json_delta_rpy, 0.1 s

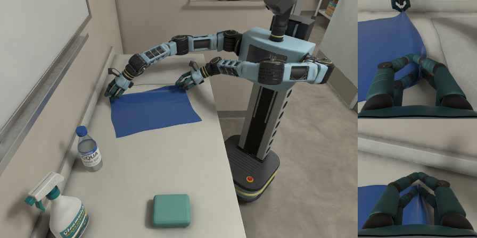R 714 -491 956, 62 -35 -70, -50 -87 0, 0, tips 19 -3 132, 19 6 133, -19 10 132, -19 -5 132. L 403 -308 957, 62 -61 -50, -70 -71 0, 0, tips 19 -3 129, 19 -12 130, -19 -2 130, -19 13 130. Camera 1187 422 1657, -55 -51 -66, -69 73 1

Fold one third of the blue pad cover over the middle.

{"right": {"position": {"x": 0.1, "y": 0.0, "z": 0.0}}, "left": {"position": {"x": 0.1, "y": 0.0, "z": 0.0}}}
